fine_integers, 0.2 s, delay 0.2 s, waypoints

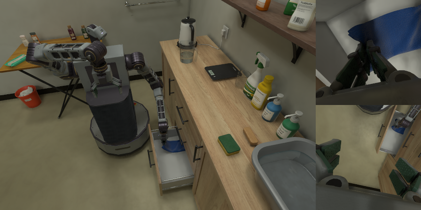R 501 77 996, 0 0 -100, 0 100 0, 112. L 318 380 193, 1 1 -100, 11 99 1, 5. Camera 1247 231 1578, -71 9 -69, 18 98 -6
50121,7735,99614,6,-31390,36,11191,31797,37988,19290,1695,31284,92,524

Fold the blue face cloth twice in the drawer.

50144,7759,99626,-1,-31404,30,11199,32192,40155,22690,1640,31296,21,0
